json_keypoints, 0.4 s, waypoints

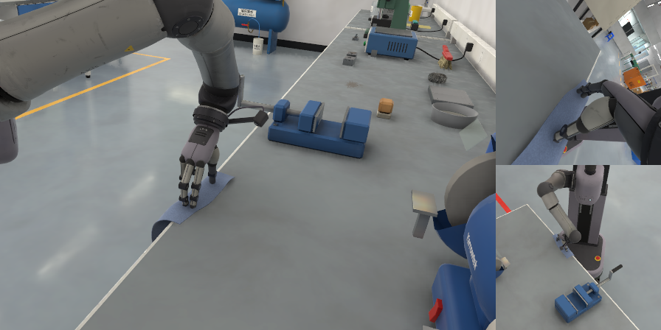R 408 -101 813, 0 0 -100, -75 -66 0, 80, tips 12 -7 104, 20 85 105, 5 86 105, -8 34 55. Camera 161 -702 1197, 44 78 -45, 89 -45 8
{"arm": {"points": [407.3, -100.8, 932.6, 444.9, -67.6, 812.7, 370.2, -133.8, 812.5], "thumb": [12.4, -6.8, 104.3], "index": [20.0, 85.5, 105.2], "middle": [5.2, 85.9, 104.9], "ring": [-8.4, 33.7, 55.2]}}

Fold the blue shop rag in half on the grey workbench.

{"arm": {"points": [406.3, -101.3, 929.6, 444.9, -67.3, 810.2, 370.3, -133.3, 808.9], "thumb": [12.4, -7.0, 104.7], "middle": [4.3, 85.2, 106.3], "ring": [-8.4, 33.7, 55.1]}}
